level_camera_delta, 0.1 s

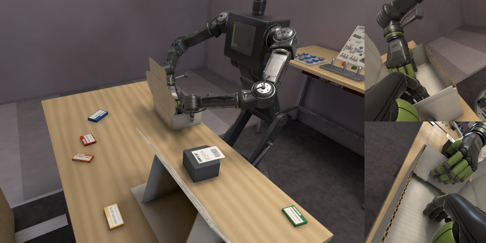R -21 712 1246, -1 100 -2, 28 -1 -96, 71, tips 13 2 124, 21 88 125, 4 88 125, -13 90 122, -28 91 108. L 59 679 1114, 18 95 27, 43 18 -88, 31, tips 15 -26 125, 21 -71 126, 4 -72 125, -12 -69 121, -27 -69 109. Base. Camera 729, 2 53 85, 100 -3 0

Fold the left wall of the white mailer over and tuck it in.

R502518505500500499497t501504501i500501500m500501501r500500500l500500500 L499501500500500500495t500499500i500503500m500504500r500501500l500498500 B500500500
